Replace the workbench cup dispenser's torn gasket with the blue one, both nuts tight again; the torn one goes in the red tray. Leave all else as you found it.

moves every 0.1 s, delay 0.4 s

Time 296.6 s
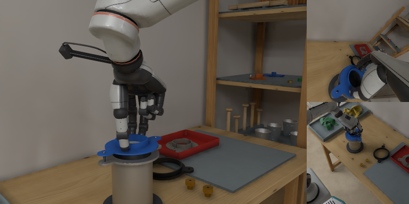C510 R489550433501600499520501598071t521521677i534613678m509613678r485561579l469560572e575453362

hold
hold
R501502500
R502505500
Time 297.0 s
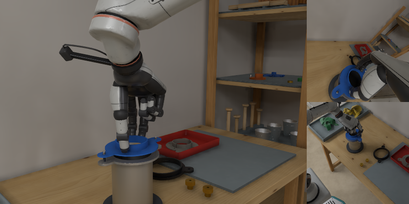C510 R489552433501600499520501598071t521521677i534613678m509613678r485561579l469560572e574453362

R502507500
R502506500
R501504500
R501503500
R501503500
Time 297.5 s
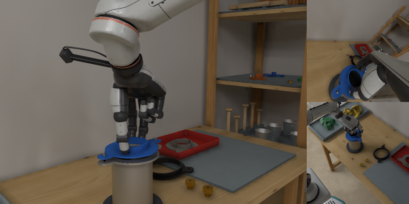C510 R489553433501600499520501598071t521521677i534613678m509613678r485561579l469560572e574454363

R501503500
R501502500
R501501500t501518498i499492499m500492499
R501500500t500506500i500497500m500497500
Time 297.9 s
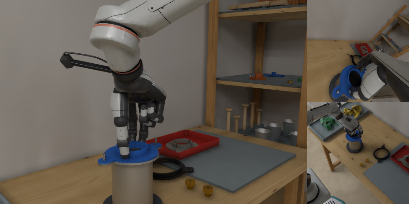C510 R489555433501600499520501598071t521521677i534613678m509613678r485561579l469560572e573454363

Rt500499500i500501500m500501500
Rt500499500i500501500m500501500
Rt500499500i500502500m500502500
Rt500498500i500502500m500502500
Rt500494500i500505500m500506500r500499502l500499502
Rt501487500i500510500m501512500l500500504
Rt501487500i500507500m501513500r500497508l501499505
Rt501490499m501511499r500498506l502497508
R501497500t500499500
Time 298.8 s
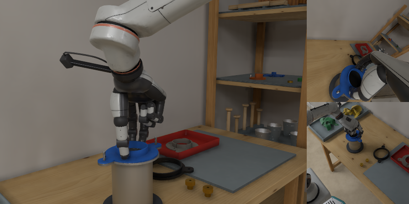C510 R489555433501600499520501598076t521518677i534616678m508616678r485561579l469560572e573454363

R501487500500499500500t500503500m500503500r500500503l500499503
R503475503m500496501r500500503l500500503
R507467515500495500500t500503500m500494501r500500503
R512467529500491500500m500495500r500500503
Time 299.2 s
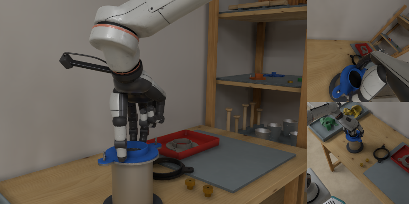C510 R489555433501600499520501598101t522504676i534624678m509630677r485558587l469557580e573454363

R516477540500488500500r500500503l501499501
R519489546500485500500m500499500
R521499549501483501500
R522504551501483501500t500497500i500504500m500503500r500500501
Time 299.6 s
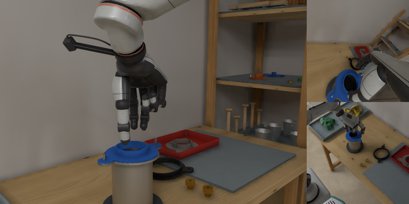C510 R490545438501600499514501599095t522508677i534624678m509626678r486558591l469556584e577453362

R521510549501483501500t500494500i500507500m500506500
R520516548502482501500t500497500i500503500m500502500
R518524544502480501500t500494500i499505500m500505500
R516531540501480502500t500497500i499503500m500503500
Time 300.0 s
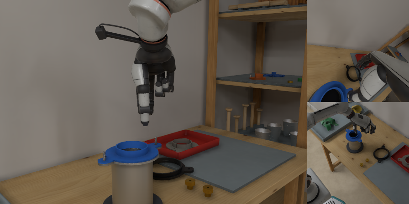C510 R497541458502600499491502600094t522509677i534624678m509625678r486558593l470555585e583451364

R514537532501482502500t500492500i500508500m500508500
R512540525502483502500t500498500i500502500m500502500
R509541518502485501500t500494500i500505500m500506500
R507542513501487501500t500490500i500509500m500510500
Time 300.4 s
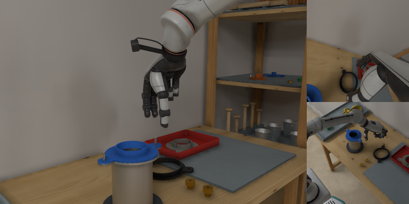C510 R503549478503600499462502593107t521502677i534631678m509631678r486557594l470555585e584452371

R504541509501488502500t500487499i500512499m500514500
R503538505501490502500i500508499
R503531502501493501500
R502524499500495501500
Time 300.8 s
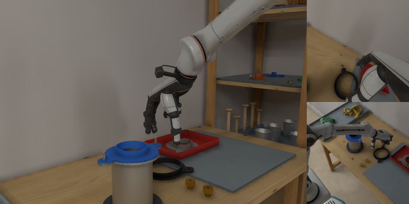C510 R506566489502600500441501580121t521495677i534638679m509638678r486557594l470555585e582456381

R500514498500497501500
R500506498
hold
hold
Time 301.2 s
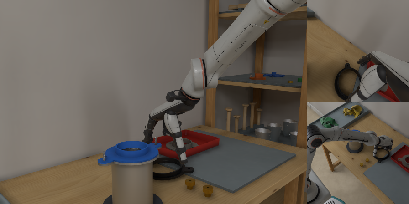C510 R506581491502600501430500571136t521485675i534648677m509649678r486557594l470555585e579460390

hold
hold
R500499499
hold
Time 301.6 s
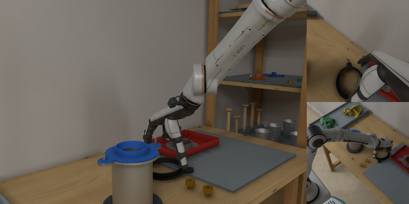C510 R506584491501600501429500570136t521485675i534649677m509649678r486557594l470555585e578461392

R500499499
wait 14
R501500498502500497500
R500500496505500494500
R499499496506500494500
R500503498504499496500
R501509499502499498500
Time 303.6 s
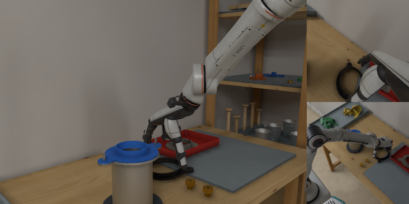C510 R506584491501600501429500570136t521485675i534649677m509649678r486557594l470555585e578461392

R501513499
R501512499
R501511499
R501511500
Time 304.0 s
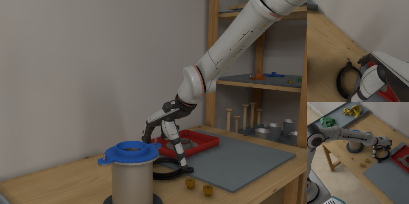C510 R506584490508599507429501570136t521484675i534649677m509649678r486557594l470555585e577461390

R500509500
R500504500
R501502499
hold
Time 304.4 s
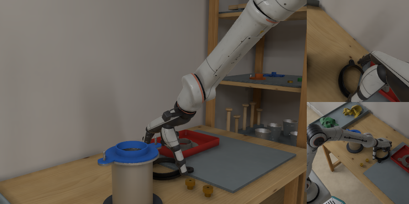C510 R506590490509599508428501570136t521484675i534649677m509649678r486557594l470555585e575462392

R502500499
hold
Rm499499500
Rt500506501i500494501m499496500
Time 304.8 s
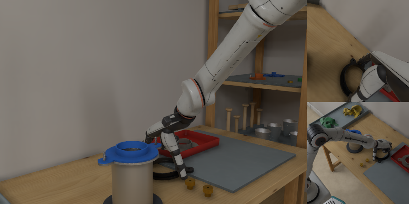C510 R506593490509599508428501570136t521484675i534649677m509650678r486557594l470555585e574463393

Rt500509501i500491501m500494500
Rt500509501i500492501m500494500
Rt500502500i500499500m500494500
Rt500501501m500494501
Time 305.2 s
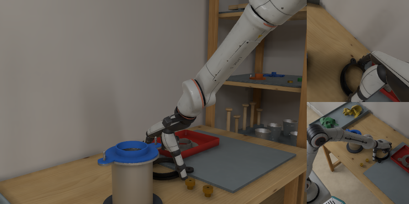C510 R506593490509599508428501570136t521485675i534648677m509650678r486557594l470555585e574463393

Rm500494501
Rt500518503i500491502m500493501r500500499l501501499
R501499499t501535503i499483503m500486501r500500496l501501496
R501497499t502551501i499475503m500477500r500500496
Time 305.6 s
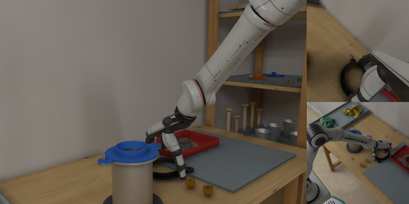C510 R506593490509599508428501570132t521490676i534643677m509643677r486557594l470555585e574463393

R500494499r500500496l501501496
R500491500t502547500i498474503r500500496l501501496
R501488500r500501496
R501486500r500501496l500501497
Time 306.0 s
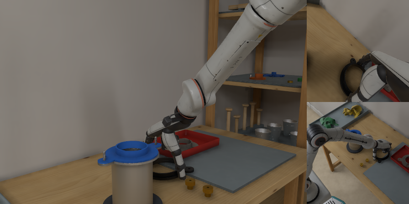C510 R506592490509599508428501570128t521493677i534642678m509642678r486557591l470556582e574463393

R501487499r500501496l500501497
R500490499
R500494499r500501496l500501497
hold
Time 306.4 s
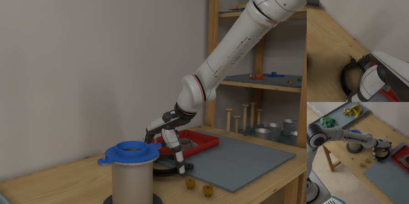C510 R506589490509599508428501570127t521494677i534642678m509642678r486558586l470557578e575462392

hold
R501489499500498500500r499502499l500501499
R502476499500494500500
R501462498500490500500
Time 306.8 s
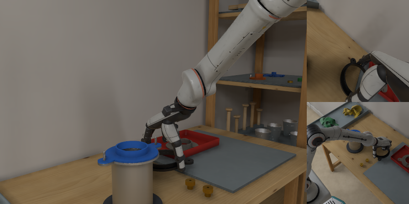C510 R506586490509599508428501570127t521494677i534642678m509642678r486559581l469559574e576461390

R499454496499488500500
R497450493499486501500
R496449489498483501500
R494452482497482501500
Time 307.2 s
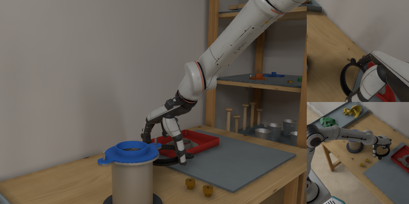C510 R506579490509599509424501566127t521494677i534642678m509642678r486560580l469560572e578460388

R492456475497481501500
R489463467497481501500
R487470461497481501500
R485481456497482501500
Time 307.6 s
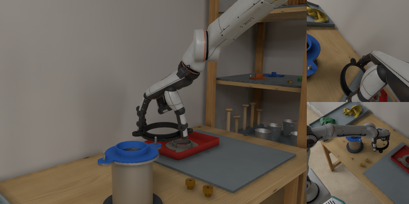C510 R503558485506599510412501547127t521494677i534642678m509642678r485561580l469560572e584456382

R483490453497483501500
R482497452496484500500
R482500452496484500500
R482503452496485500500
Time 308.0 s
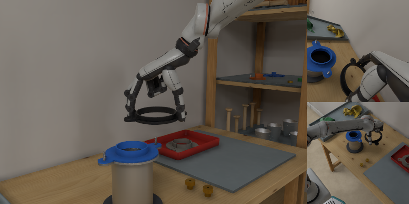C510 R497544470502600509402500520127t521494677i534642678m509642678r485561580l469560572e587453376

R484505455497487500500
R487508461497489500500
R491510468497491500500
R494512479498494501500
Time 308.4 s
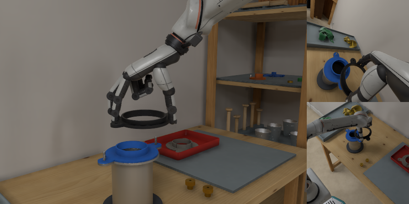C510 R488543449500600506400500496127t521494677i534642678m509642678r485561580l469560572e588451371

R498513488499496501500
R500509495
hold
hold
